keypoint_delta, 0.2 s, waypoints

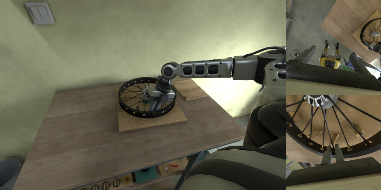R 47 429 412, -29 95 -12, 92 31 23, 12. L -265 -4 163, 0 100 0, 77 0 63, 110. Base. Head -39 39. Camera 506, 0 63 78, 100 0 0

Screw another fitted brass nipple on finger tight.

R447496489602525525606496521 L500500500 B500500500 E501500
